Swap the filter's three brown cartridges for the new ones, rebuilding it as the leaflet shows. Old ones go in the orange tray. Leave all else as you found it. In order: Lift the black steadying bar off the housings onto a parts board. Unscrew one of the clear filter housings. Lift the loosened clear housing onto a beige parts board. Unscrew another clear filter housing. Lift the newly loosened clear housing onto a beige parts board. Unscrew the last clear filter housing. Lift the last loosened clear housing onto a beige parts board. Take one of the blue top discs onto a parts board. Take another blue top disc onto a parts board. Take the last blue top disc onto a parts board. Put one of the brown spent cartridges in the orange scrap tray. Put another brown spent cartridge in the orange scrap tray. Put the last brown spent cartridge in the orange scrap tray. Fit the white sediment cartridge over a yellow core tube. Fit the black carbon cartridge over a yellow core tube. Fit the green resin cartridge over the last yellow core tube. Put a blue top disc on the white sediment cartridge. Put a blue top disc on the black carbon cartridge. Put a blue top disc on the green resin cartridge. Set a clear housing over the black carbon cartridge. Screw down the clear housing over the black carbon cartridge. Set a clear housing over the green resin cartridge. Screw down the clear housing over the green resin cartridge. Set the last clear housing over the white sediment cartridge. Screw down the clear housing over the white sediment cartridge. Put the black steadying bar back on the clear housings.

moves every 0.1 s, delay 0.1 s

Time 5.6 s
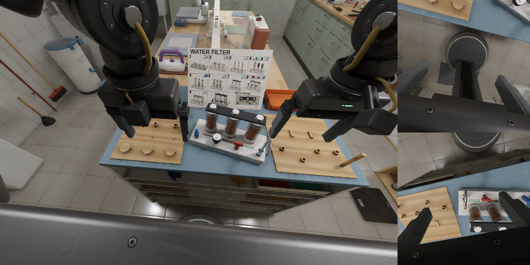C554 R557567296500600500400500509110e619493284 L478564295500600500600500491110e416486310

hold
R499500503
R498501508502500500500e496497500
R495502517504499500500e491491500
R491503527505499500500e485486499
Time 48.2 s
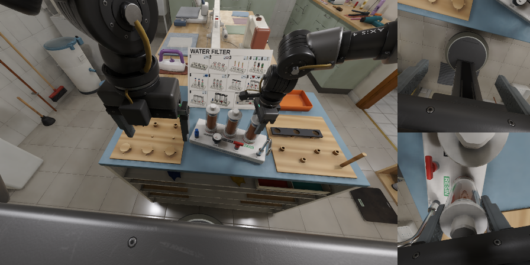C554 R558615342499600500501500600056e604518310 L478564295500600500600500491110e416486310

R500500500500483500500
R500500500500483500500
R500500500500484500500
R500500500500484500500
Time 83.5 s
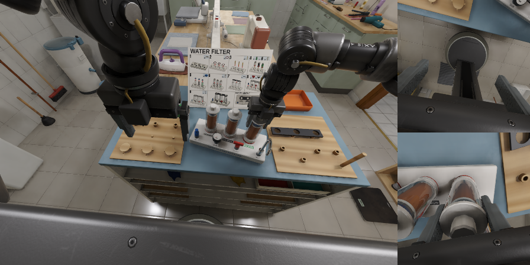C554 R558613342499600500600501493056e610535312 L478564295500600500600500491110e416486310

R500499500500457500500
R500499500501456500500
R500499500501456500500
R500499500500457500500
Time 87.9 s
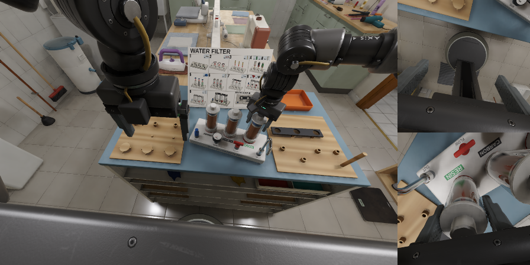C554 R558613342500600500424501565067e608528312 L478564295500600500600500491110e416486309

hold
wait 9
R500500500500507500500
R500500500500519500500
R500500500500529500500
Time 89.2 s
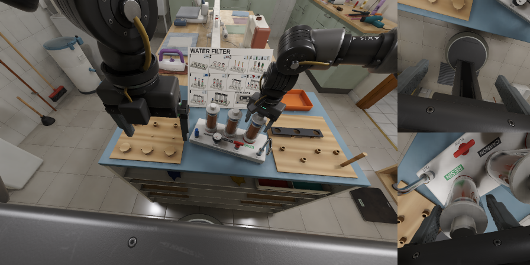C554 R558613342500600499426501567071e608528312 L478564295500600500600500491110e416486309

R500500500500533500500
R500499499500534500500
R500500499500534500500
R500500499500533500500
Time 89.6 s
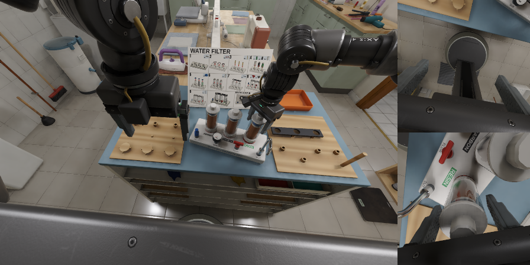C554 R558613342500600499460501592071e608530312 L478564295500600500600500491110e416486309

R499500500500534500500
R499500500500534500500
R499500500500534500500
R500500500500533500500
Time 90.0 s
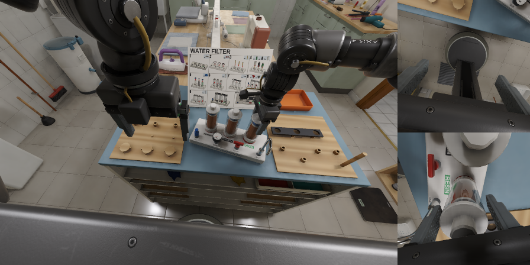C554 R558613342500600499506501600071e609532312 L478563295500600500600500491110e416486309

R501500500500533500500
R501500500500534500500
R500499500500534500500
R500500500500534500500
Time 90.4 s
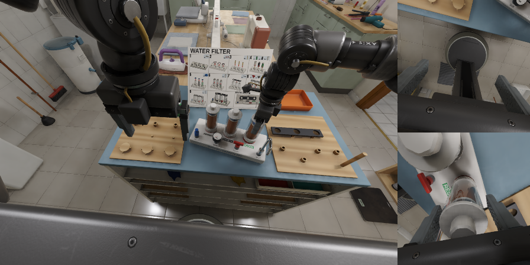C554 R558613342499600499550501587071e610533312 L478563295500600500600500491110e416486309

R500500500500533500500
R500500499500533500500
R500500499500534500500
R500500500499534500500
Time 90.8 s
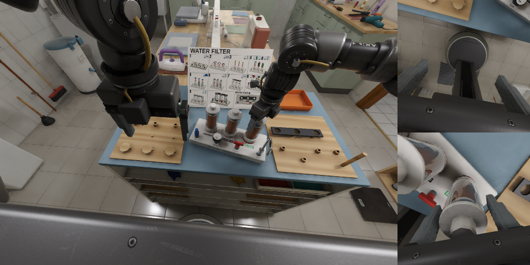C554 R558613342499600500583501555071e610535312 L478564295500600500600500491110e416486309

R499500500499533500500
R499500500500533500500
R499500500500534500500
R500500500500534500500
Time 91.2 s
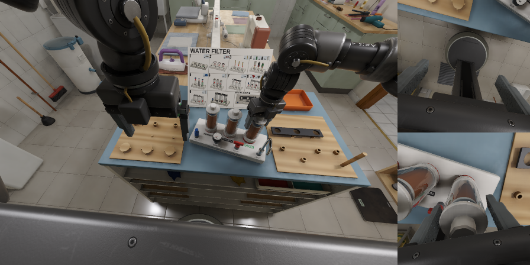C554 R558613342499600500599501512071e610535312 L478564295500600500600500491110e416486309

R500499500500533500500
R500499500500533500500
R500500500500533500500
R500500500500534500500
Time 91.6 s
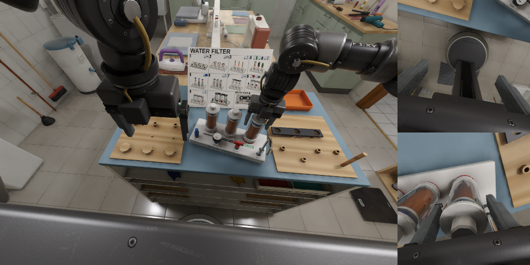C554 R558613342499600500594501466071e610535312 L478563295500600500600500491110e415486309

R500500500500527500500
R500500500500515500500
hold
hold
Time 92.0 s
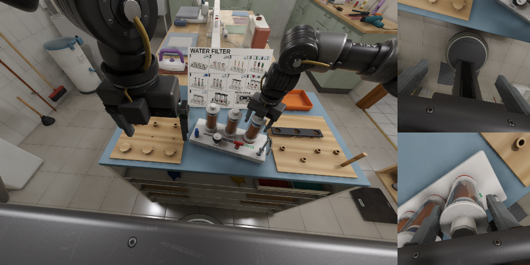C554 R558613342499600501576501435071e610535312 L478564295500600500600500491110e416486309

hold
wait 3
R500499499500500500492
hold
hold
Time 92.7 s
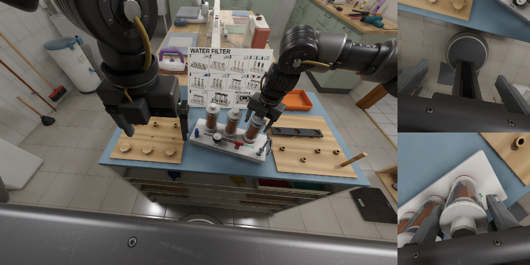C554 R558613342499600500576501435071e610535312 L478564295500600500600500491110e416486309

R500500500500500500492
hold
R500500500500500500492
hold
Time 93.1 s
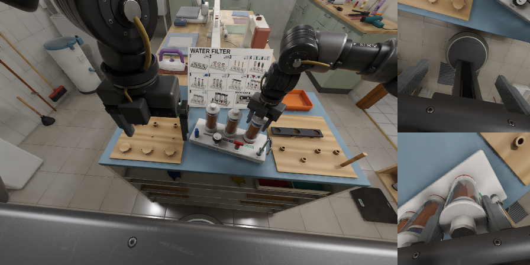C554 R558613342499600500576501435057e610535312 L478564295500600500600500491110e416486309

R500500500500500500492
hold
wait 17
R500500500500492500500
R501500500500478500500
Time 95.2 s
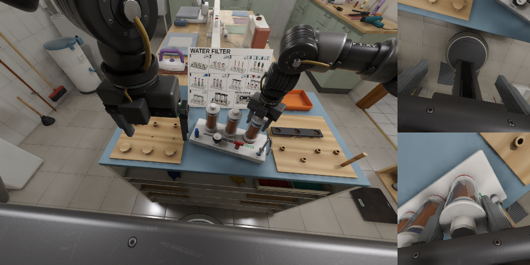C554 R558613342499600500576501435056e610535312 L478563295500600500600500491110e416486309

R501500500500468500500
R501500500500464500500
R500500500500463500500
R500500500500463500500
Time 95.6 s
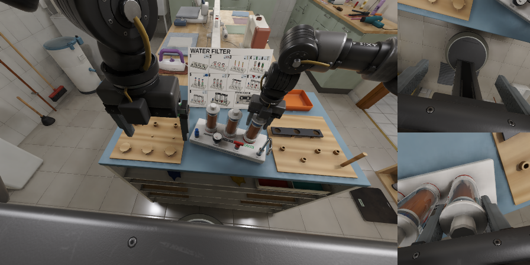C554 R558613341499600500596501473056e610534312 L478564295500600500600500491110e416486309

R500500500500463500500
R500500500500463500500
R500500500500463500500
R500500500500463500500
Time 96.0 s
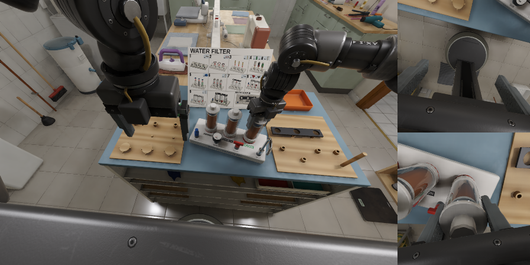C554 R558613341499600499597501524056e610533312 L478564295500600500600500491110e416486309

R500500500500462500500
R500500500500463500500
R500500500500463500500
R500500500500463501500
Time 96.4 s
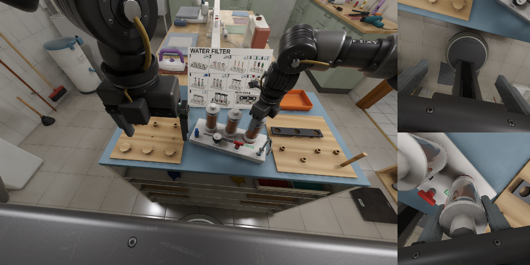C554 R558613341500600499573501568056e609532312 L478564295500600500600500491110e416486309

R500500500500462501500
R500500500500470501500
R500500500500484500500
hold
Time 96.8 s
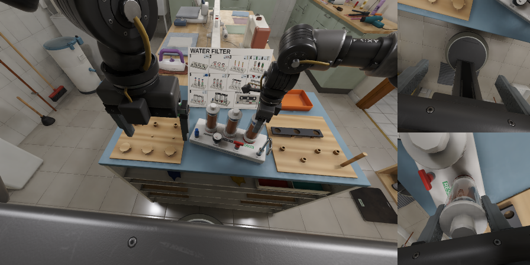C554 R558612341500600499536501593056e609531312 L478564295500600500600500491110e416486309

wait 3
R500499500
Re499493499
R500498500
R500500500e500502500
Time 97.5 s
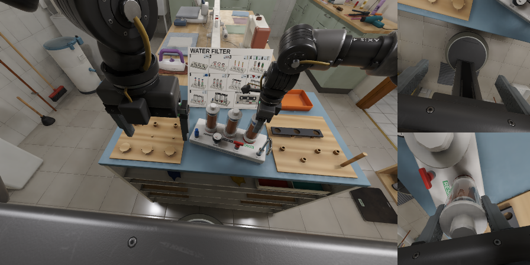C554 R558613341500600499535501594056e609530312 L478564295500600500600500491110e415486309

hold
hold
hold
hold
hold
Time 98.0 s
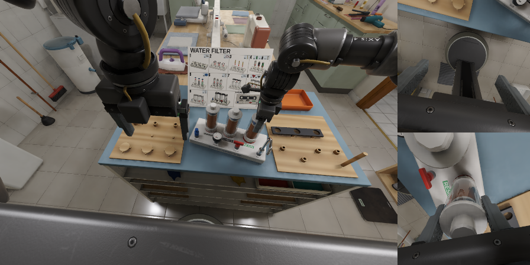C554 R558612341500600499535501594056e609530312 L478563295500600500600500491110e415485309

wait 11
R500500500500500500515
hold
hold
hold
hold
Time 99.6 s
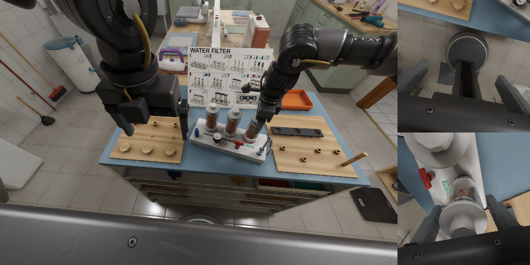C554 R558612341500600499535501594071e609530312 L478563295500600500600500491110e415485309

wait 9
R500500500500508500497e498492499
R500500500500518500507e496483498
R500499500500529500500e494475497
R500499500500538500500e492474496
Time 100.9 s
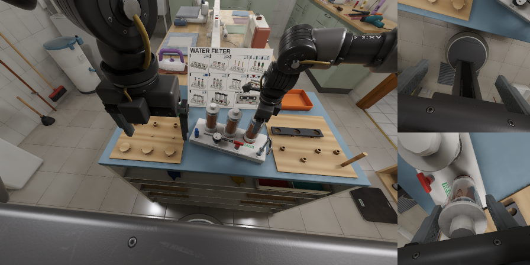C554 R558613342500600499549501587068e608528311 L478563295500600500600500491110e415486309

R500499500500546500500e495484497
R500500499500551500500e499497499
R500499500500553500500e501502500
R500500500500553499500e499498500
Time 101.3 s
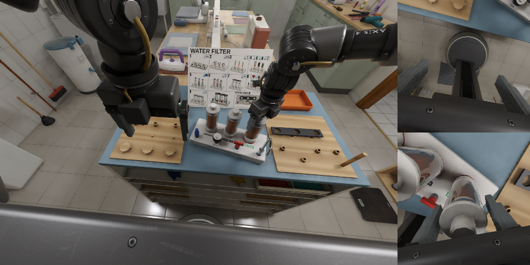C554 R559613341500600499591501541068e606521310 L478564295500600500600500491110e416486309

R500500500500554499500e498498500
R499499500500554499500e500502500
R500500499500554500500e502503500
R500500500500553500500e499497500
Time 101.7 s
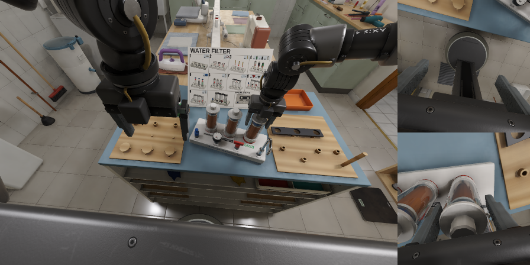C554 R558612342500600499595500468068e606521310 L478563295500600500600500491110e416485309

R501500500500553500500e499497500
R500500500500554499500e500502501
R500500499500554499500e501504501
R499500500500553500500e498497500
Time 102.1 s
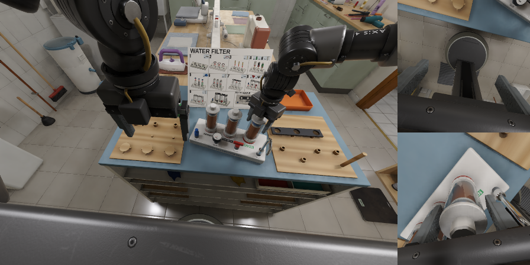C554 R559613342500600499549499413068e606522310 L478564295500600500600500491110e416486309

R500500500500553500500e499497499
R500499500500554500500e500502500
R500500500499554500500e501504501
R500500500499553500500e498497500
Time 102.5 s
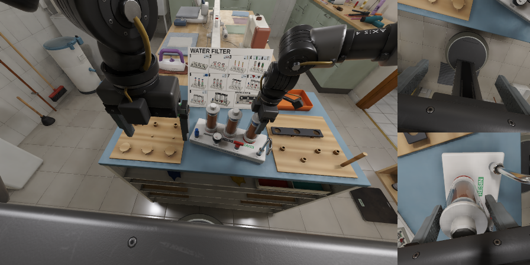C554 R559612342500600500478500402068e606521310 L478563295500600500600500491110e416486309

R500500500500550499500e498496500
R500500500500545499500e500501500
R500500500500535500500e502504500
R500500500500525500500
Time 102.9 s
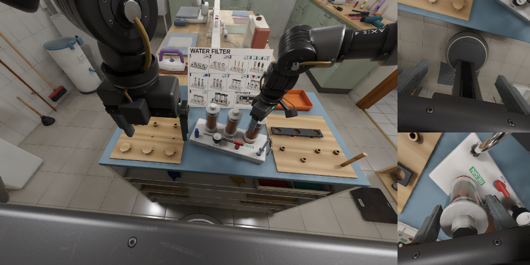C554 R559613342500600499423499436068e606521311 L478564295500600500600500491110e416485309

R500499500500514500500
hold
hold
R500500500500500500460
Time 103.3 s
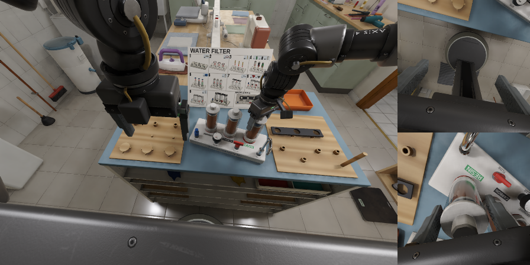C554 R558612342500600499413499451068e606522310 L478563295500600500600500491110e415485309

R500500500500500500460
R500500500500500500460
R501500500500500500490
R501500500500500500490
R501500500500500500490
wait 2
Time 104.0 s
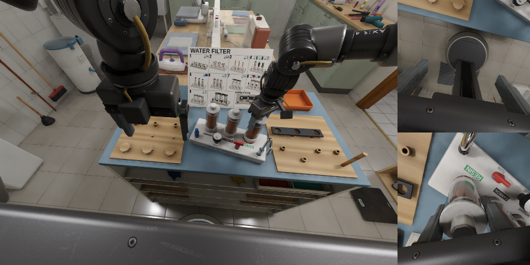C554 R558612342500600499413499451056e607522311 L478563295500600500600500491110e416485309

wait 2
R501500500500491500500
R501499500500481500500
R501499500500468500500
R501498500500459500500
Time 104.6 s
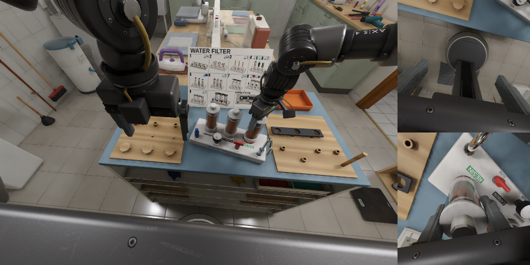C554 R558612342500600499422499437056e606522310 L478563295500600500600500491110e416485309

R501497500500451501500e497490498
R501496500500445501500e497488497
R501496500500442501500e497488497
R501496500500442501500e498490497
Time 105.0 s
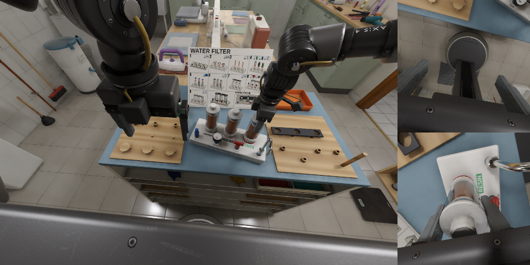C554 R558612341500600499479499402056e605519310 L478563295500600500600500491110e416485309

R501496500500442501500e497490497
R501496500500442501500e497490497
R501496500500442501500e497489497
R501496500500442501500e497489497
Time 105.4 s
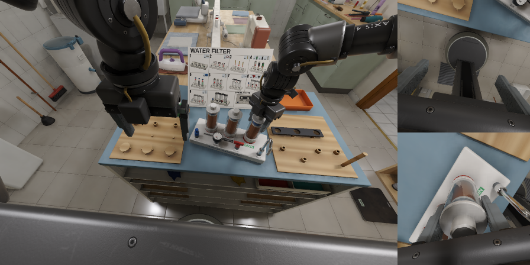C554 R558612341500600499555499416056e604516309 L478563295500600500600500491110e416485309

R501496500500442501500e496490497
R501496500500442501500e496490497
R500496500499442501500e500496498
R500496500499442501500e503500499
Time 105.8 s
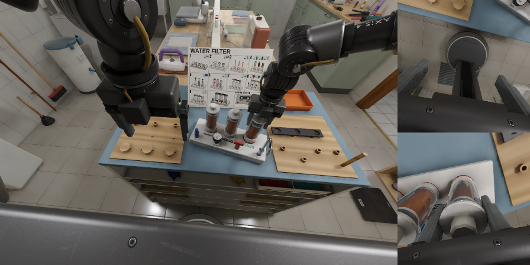C554 R559612341501600500598499480056e602512309 L478564295500600500600500491110e416486309

R500496500499443501500e501498498
R500496500500443501500e500495498
R500496500500443502500e503500499
R500496500499443502500e503499499
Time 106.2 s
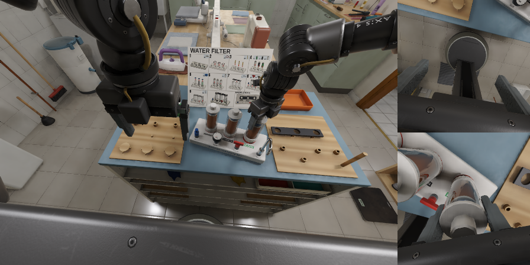C554 R559612341501600500583499555056e601512309 L478563295500600500600500491110e416486309

R500496500499442502500
R500496500499442502500e502500498
R500496500499442501500e503501499
R500496500499444501500e500497498
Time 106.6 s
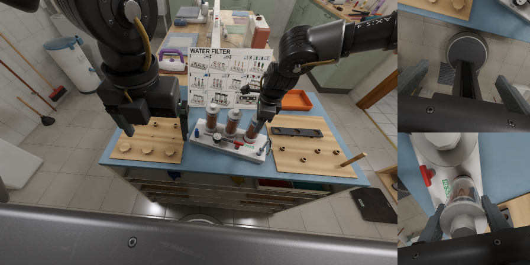C554 R558612342500600500519500598056e601512309 L478563295500600500600500491110e416485309

R500496500498447501500e499496499
R500496499498452501500e502501500
R501496499499462500500e502502500
R501496500499472500500
